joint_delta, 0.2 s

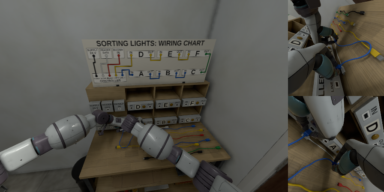R joints 57 12 -58 91 -4 -96 46, 750 12 63, 8 -38 -92, 99 -4 11, 2, tips 22 42 153, 24 74 155, 9 56 78. L joints 68 47 -68 91 78 -40 -56, 782 168 59, 47 4 -88, -15 99 -4, 2, tips 22 -42 153, 24 -73 156, 9 -56 78. Torso joints 540. Base. Head 0 29. Camera 156 0 695, 88 0 -48, 0 -100 0

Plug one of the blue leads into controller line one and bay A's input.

R500500500500500500500498t502511497i502490497m500500500 L496500504499496511508498t502488496i502513496m500500500 B500500500
